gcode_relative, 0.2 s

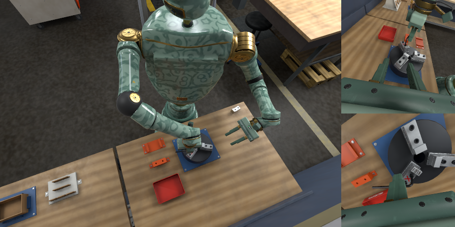R 402 40 128, 0 0 -100, -18 98 0, 0. L 357 251 196, 38 -78 -49, -90 -43 -1, 42. Base. Camera 649 -25 1029, -45 -4 -89, -6 100 -1

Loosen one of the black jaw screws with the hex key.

T1 G91 G1 X21.7 Y10.9 Z-0.5 A0.0 B0.1 C-10.0 S0.4
T2 G91 G1 X0.0 Y0.0 Z0.0 A0.0 B0.0 C0.0 S41.3
